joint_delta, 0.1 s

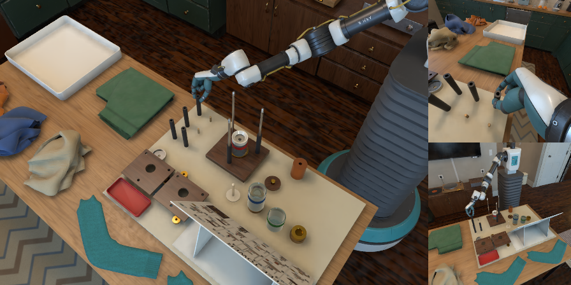R joints 23 42 54 7 -48 90, 495 -699 114, 50 1 -87, 1 -100 0, 8, tips 15 29 124, 16 60 126, 6 43 74, -10 40 66, -21 39 60. Torso joints 417. Base. Camera 1173 -17 1199, -42 -38 -83, -63 77 -3

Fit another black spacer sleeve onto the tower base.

R500500500500500500495t500502500i500496499m500500500r500500499l500500500 B500500500
